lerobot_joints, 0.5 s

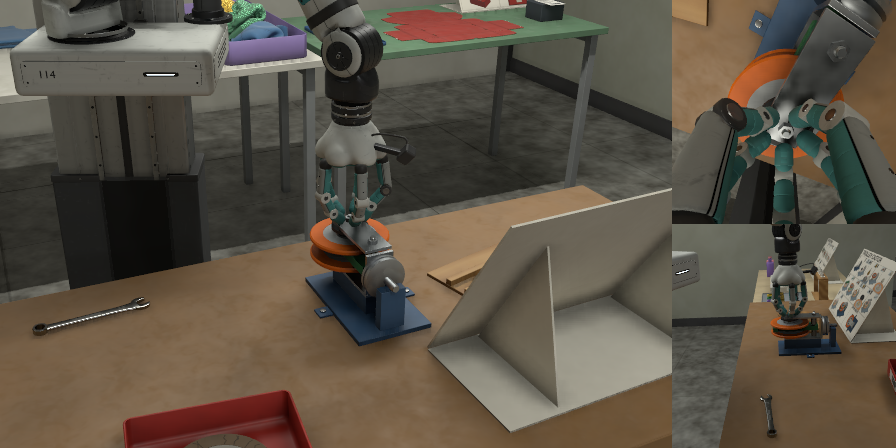R joints -58 39 107 0 33 151, 330 438 131, 1 0 -100, -5 -100 0, 24, tips 0 -20 147, 19 -6 147, 12 16 147, -12 16 147, -19 -6 147. Torso joints 861. Camera 1439 381 664, -89 3 -45, 3 100 1
{"j1.pos": -58.3, "j2.pos": 39.0, "j3.pos": 107.1, "j4.pos": -0.2, "j5.pos": 33.4, "j6.pos": 151.1, "grip.pos": 15, "thumb_x.pos": 0.0, "thumb_y.pos": -20.3, "thumb_z.pos": 146.6, "index_x.pos": 19.4, "index_y.pos": -6.1, "index_z.pos": 147.0, "middle_x.pos": 11.9, "middle_y.pos": 16.1, "middle_z.pos": 146.6, "ring_x.pos": -12.0, "ring_y.pos": 16.5, "ring_z.pos": 146.8, "little_x.pos": -19.4, "little_y.pos": -6.4, "little_z.pos": 146.9, "t1.pos": 861.2}

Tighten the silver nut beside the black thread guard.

{"j1.pos": -58.1, "j2.pos": 39.0, "j3.pos": 107.1, "j4.pos": 0.3, "j5.pos": 33.5, "j6.pos": 92.7, "grip.pos": 15, "thumb_x.pos": 0.0, "thumb_y.pos": -20.4, "thumb_z.pos": 146.9, "index_x.pos": 19.6, "index_y.pos": -6.1, "index_z.pos": 147.0, "middle_x.pos": 12.0, "middle_y.pos": 16.1, "middle_z.pos": 146.6, "ring_x.pos": -11.4, "ring_y.pos": 16.4, "ring_z.pos": 147.2, "little_x.pos": -19.5, "little_y.pos": -6.5, "little_z.pos": 146.9, "t1.pos": 861.2}
